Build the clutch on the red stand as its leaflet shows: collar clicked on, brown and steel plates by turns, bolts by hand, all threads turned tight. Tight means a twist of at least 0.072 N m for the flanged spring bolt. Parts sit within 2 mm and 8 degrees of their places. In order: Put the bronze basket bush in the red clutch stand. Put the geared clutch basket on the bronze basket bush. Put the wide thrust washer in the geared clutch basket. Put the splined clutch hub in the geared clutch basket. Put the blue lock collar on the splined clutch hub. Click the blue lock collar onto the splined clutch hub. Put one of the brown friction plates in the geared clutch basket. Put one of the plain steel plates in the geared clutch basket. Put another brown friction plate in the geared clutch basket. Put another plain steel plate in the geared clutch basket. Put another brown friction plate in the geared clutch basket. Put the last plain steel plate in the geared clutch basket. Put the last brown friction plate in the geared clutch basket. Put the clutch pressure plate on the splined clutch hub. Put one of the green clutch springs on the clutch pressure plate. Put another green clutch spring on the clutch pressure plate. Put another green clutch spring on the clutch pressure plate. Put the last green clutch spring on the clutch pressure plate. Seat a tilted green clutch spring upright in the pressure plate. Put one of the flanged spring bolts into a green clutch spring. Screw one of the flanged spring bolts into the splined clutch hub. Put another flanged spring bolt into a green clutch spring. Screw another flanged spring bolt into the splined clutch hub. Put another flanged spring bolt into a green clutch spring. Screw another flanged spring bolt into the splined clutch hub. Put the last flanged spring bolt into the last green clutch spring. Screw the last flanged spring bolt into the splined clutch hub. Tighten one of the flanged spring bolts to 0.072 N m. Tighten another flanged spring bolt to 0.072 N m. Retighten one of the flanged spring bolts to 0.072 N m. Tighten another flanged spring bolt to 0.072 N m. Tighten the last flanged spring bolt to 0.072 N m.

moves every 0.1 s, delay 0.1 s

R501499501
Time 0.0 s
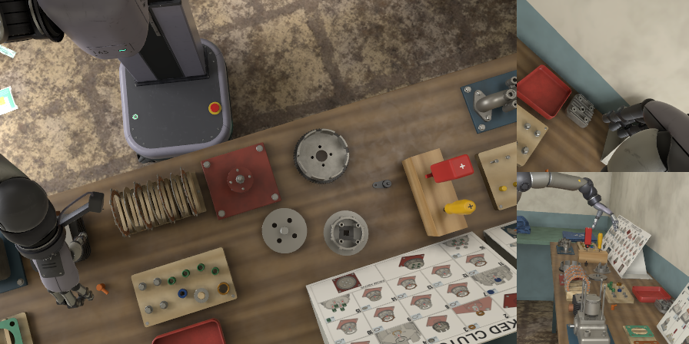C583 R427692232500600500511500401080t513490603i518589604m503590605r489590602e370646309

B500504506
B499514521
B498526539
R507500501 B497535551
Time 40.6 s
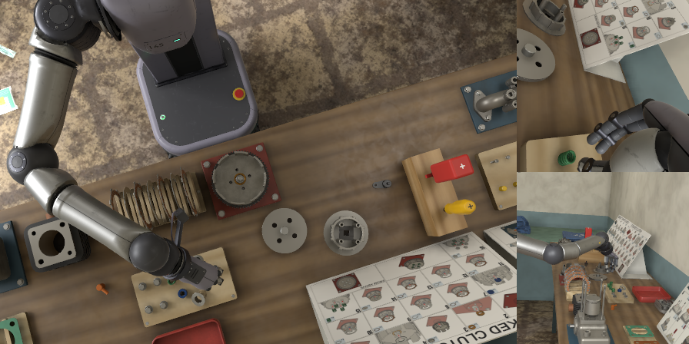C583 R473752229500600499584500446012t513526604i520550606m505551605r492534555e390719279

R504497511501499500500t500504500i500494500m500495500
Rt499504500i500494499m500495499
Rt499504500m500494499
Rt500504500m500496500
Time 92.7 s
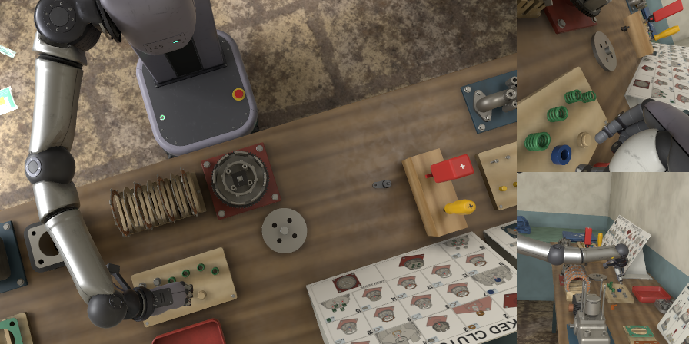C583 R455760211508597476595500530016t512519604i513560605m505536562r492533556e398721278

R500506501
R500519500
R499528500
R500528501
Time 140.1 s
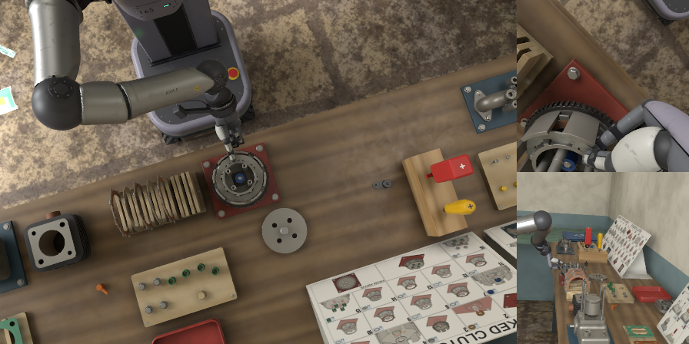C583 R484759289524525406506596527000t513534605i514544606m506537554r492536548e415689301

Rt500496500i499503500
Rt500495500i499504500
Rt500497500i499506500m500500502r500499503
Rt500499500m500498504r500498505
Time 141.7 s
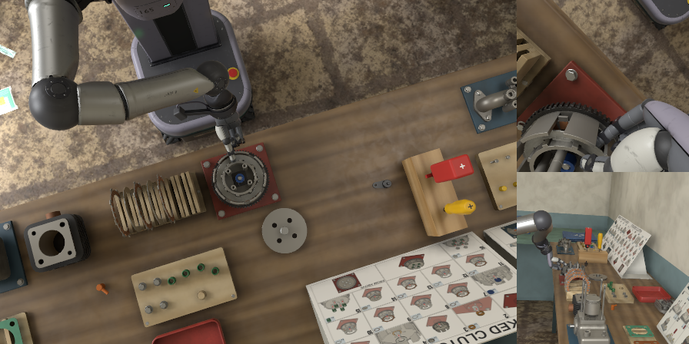C583 R484759289524527407506595529002t512529605i513551606m506536562r492534556e414689301

hold
Ri500499499
hold
Ri500499499
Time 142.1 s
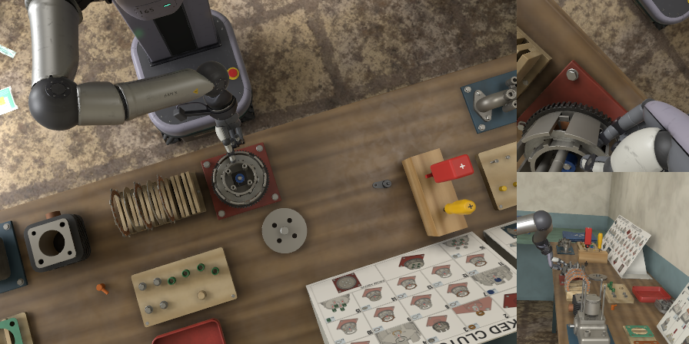C583 R484759288524527407506595529001t512529605i513550606m506536562r492534556e414689301

hold
R499499504
R498499509
R497499513
R496500515
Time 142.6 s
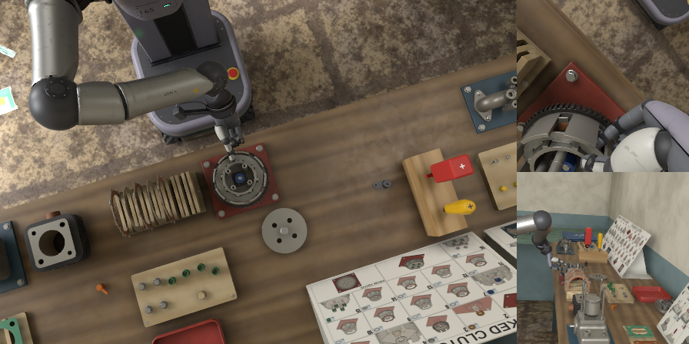C583 R484759289524527407506595529001t512529605i513549605m506536562r492534556e414689301

R496500516
R496500516e502501500
R494494511503503500500t500497500i499503501e496499500
R491485502509508499500e484496499
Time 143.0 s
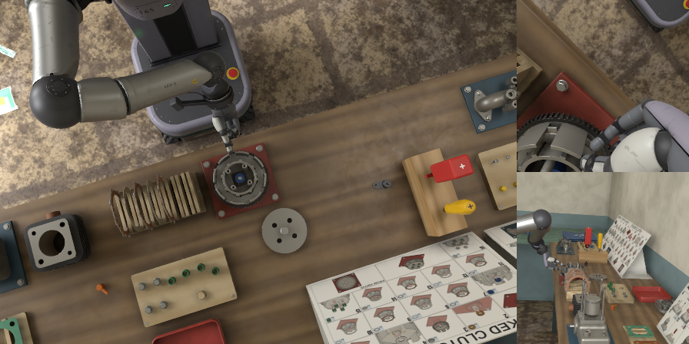C583 R482759294524527407506595529001t512529605i513549605m506536562r492534556e415688301

R487476494513513498500i500503500e474492499
R485472490516515496500
R485472488516516496500
R485474488516516495500
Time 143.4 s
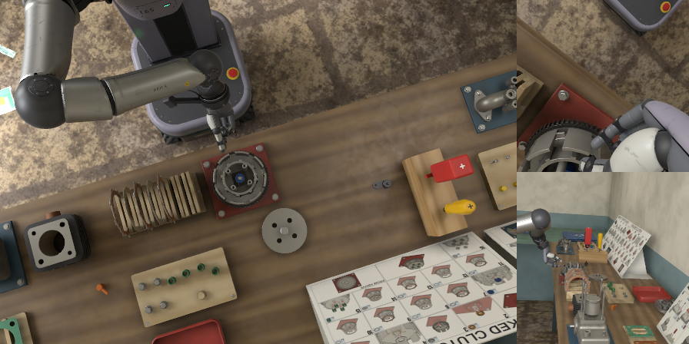C583 R478753294513539409512591540005t512526605i513552605m506536562r492534556e408687301

R485477488516516495500
R485481487516516494500
R485485487516517494500
R484489487516516493500e475509500
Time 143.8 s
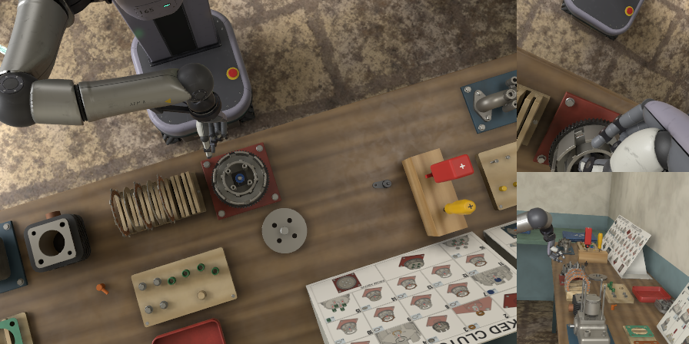C583 R472745289500556417526580554005t512526605i513552605m506536562r492534556e398685301

R484493487515516492500e474511500
R483495487514516490500e474514500
R483497487514516489500
R482498486513516489500
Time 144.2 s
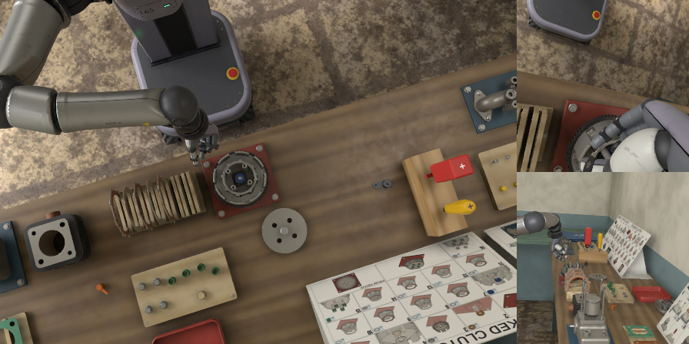C583 R466743285490571430544566561005t512526605i513552605m506536562r492534556e390688301

R482499486513516488500
R482498486512516487500
R482498487511515486500
R481498487509515485500
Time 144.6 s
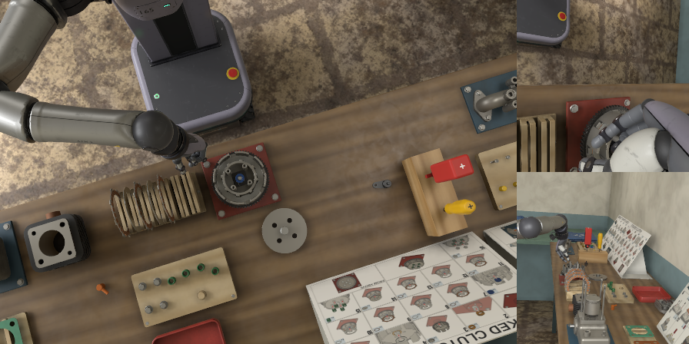C583 R460743280489582444564549559005t512526605i513552605m506536562r492534556e380693302

R481497487508515484500
R481496487508515484500
R481496487507515484500
R480495487506515483500
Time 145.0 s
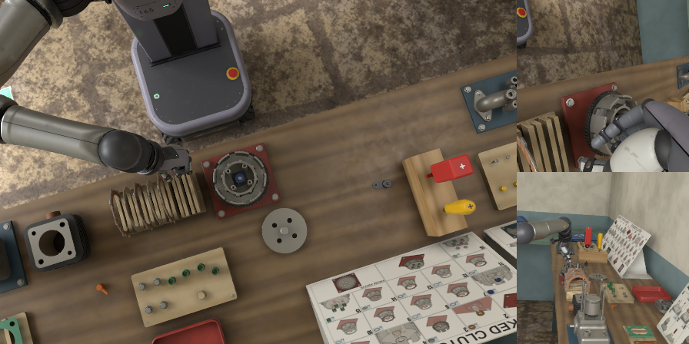C583 R453742276496589455581529551005t512526605i513552605m506536562r492534556e369697306

R480495487505515483500
R480495487505515483500
R484495490504512486500
R490497494
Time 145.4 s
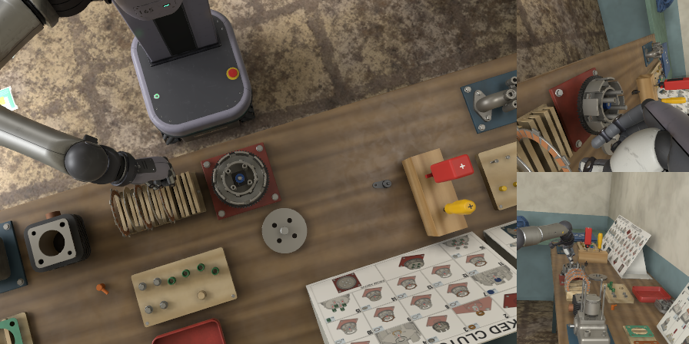C583 R447741271507592462593508536005t512526605i513552605m506536562r492534556e359701312

R497498498501503496500
hold
hold
hold
